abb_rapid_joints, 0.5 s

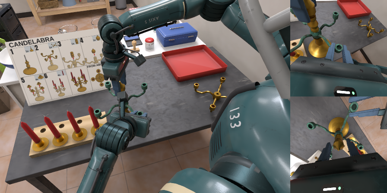R joints 112 3 -110 72 -63 81 30, 490 32 218, 0 0 -100, -55 84 0, 49. L joints 31 46 -43 135 57 -59 5, 385 41 161, 38 -72 -57, -88 -47 0, 23. Torso joints 380. Base. Camera 91 284 635, 52 -48 -71, -70 -72 -3
T_ROB_R: MoveAbsJ [112.1,2.7,-109.5,72.0,-63.1,80.8,30.1], vmax, fine, tool0;
T_ROB_R: g_MoveTo 48.5;
T_ROB_L: MoveAbsJ [31.4,45.8,-42.9,135.4,56.6,-58.7,5.3], vmax, fine, tool0;
T_ROB_L: g_MoveTo 23.4;
Set_torso [380.2];
Set_base [0.0,0.0,0.0];

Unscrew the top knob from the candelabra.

T_ROB_R: MoveAbsJ [112.1,2.8,-109.5,72.2,-63.1,80.9,30.1], vmax, fine, tool0;
T_ROB_R: g_MoveTo 45.2;
T_ROB_L: g_MoveTo 0.0;
